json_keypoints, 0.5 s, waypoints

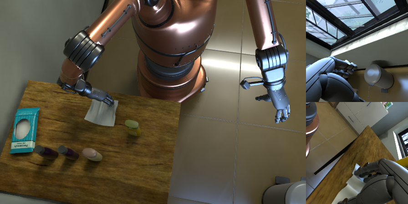R 117 -486 13, 0 1 -100, 77 64 1, 61, tips 13 6 106, 17 77 106, 3 84 106, -10 79 102. L 607 -62 292, 0 0 -100, -100 0 0, 81, tips 13 10 103, 18 -89 104, 3 -89 105, -11 -90 102. Camera 628 -537 1131, -30 19 -93, 58 81 -2
{"right": {"points": [117.6, -487.0, 133.4, 86.1, -511.7, 13.2, 148.7, -459.7, 13.6], "thumb": [13.1, 6.3, 106.5], "index": [17.1, 76.7, 106.5], "middle": [3.3, 83.9, 105.9], "ring": [-10.5, 79.4, 102.3]}, "left": {"points": [606.8, -61.8, 412.2, 556.4, -61.9, 292.2, 657.0, -61.9, 292.2], "thumb": [12.6, 10.3, 103.3], "index": [17.8, -89.0, 104.3], "middle": [3.4, -89.5, 105.3], "ring": [-10.6, -90.1, 102.1]}}

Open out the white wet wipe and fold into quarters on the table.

{"right": {"points": [92.6, -507.7, 130.5, 65.3, -537.5, 10.0, 119.8, -473.4, 11.2], "thumb": [13.0, 2.6, 105.1], "index": [17.1, 77.5, 105.5], "middle": [3.3, 83.2, 105.9], "ring": [-10.5, 77.9, 102.3]}, "left": {"points": [606.6, -62.9, 412.3, 556.2, -62.9, 292.3, 656.8, -62.9, 292.3]}}
